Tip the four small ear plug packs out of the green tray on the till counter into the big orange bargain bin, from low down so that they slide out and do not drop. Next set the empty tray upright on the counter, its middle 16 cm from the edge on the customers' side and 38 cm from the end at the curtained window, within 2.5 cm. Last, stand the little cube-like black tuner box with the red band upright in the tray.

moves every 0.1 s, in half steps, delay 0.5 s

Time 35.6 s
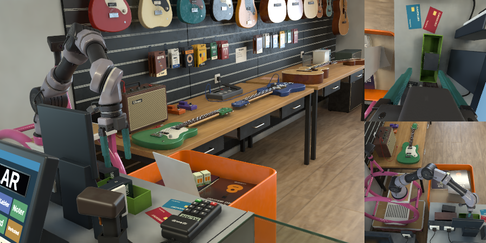C515 R444603543507600494437500422070e405513632

hold
R499496503
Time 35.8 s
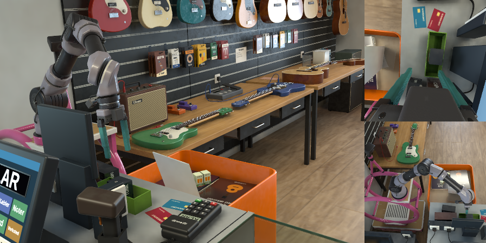C515 R443601548510599492437500422070e402506638

hold
hold
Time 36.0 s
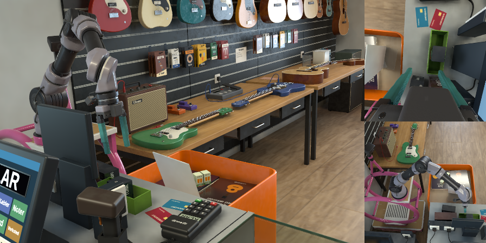C515 R443600550511599491437500422070e401504640

hold
hold
